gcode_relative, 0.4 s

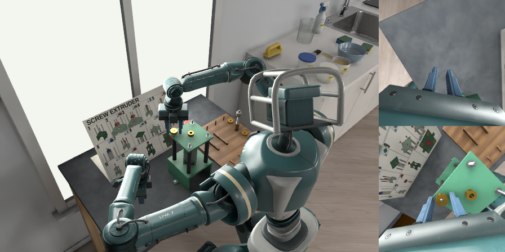R 428 117 253, 0 0 -100, -63 -77 0, 38. L 352 340 84, 1 0 -100, 84 -54 1, 22. Base. Camera -268 654 1090, 55 -49 -68, -65 -76 2

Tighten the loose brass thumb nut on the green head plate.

T1 G91 G1 X0.3 Y-0.2 Z-0.1 A0.2 B0.0 C44.7 S38.2
